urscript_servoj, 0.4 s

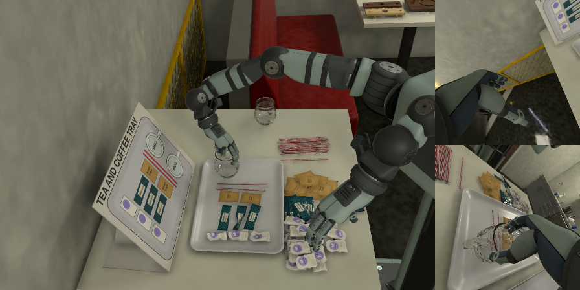R joints 104 46 0 46 -65 -83 -88, 450 -437 94, -1 0 -100, -32 95 0, 58, tips 13 6 105, 21 76 105, 5 77 105, -8 36 47. L joints 163 21 48 114 52 -20 -3, 471 116 367, 0 0 -100, -100 0 0, 81, tips 13 10 103, 18 -89 104, 3 -89 105, -11 -90 102. Torso joints 750. Base. Camera 842 529 1065, -27 -70 -66, -91 42 -7
servoj([1.8185, 0.8087, -0.0041, 0.8030, -1.1412, -1.4423, -1.5337]) # right
rq_move(70) # right
set_thumb([0.013, 0.006, 0.105]) # right
set_index([0.021, 0.076, 0.105]) # right
set_middle([0.005, 0.077, 0.105]) # right
set_ring([-0.008, 0.036, 0.047]) # right
servoj([2.8435, 0.3685, 0.8341, 1.9824, 0.9125, -0.3528, -0.0575]) # left
rq_move(0) # left
set_thumb([0.013, 0.010, 0.103]) # left
set_index([0.018, -0.089, 0.104]) # left
set_middle([0.003, -0.089, 0.105]) # left
set_ring([-0.011, -0.090, 0.102]) # left
set_torso([0.750])
set_base([0.000, 0.000, 0.0000])

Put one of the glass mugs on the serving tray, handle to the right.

servoj([1.7605, 0.8055, 0.0162, 0.7765, -1.1171, -1.4184, -1.5700]) # right
rq_move(116) # right
set_thumb([0.015, 0.030, 0.102]) # right
set_index([0.019, 0.064, 0.105]) # right
set_middle([0.005, 0.065, 0.104]) # right
servoj([2.8439, 0.3697, 0.8338, 1.9835, 0.9124, -0.3523, -0.0576]) # left
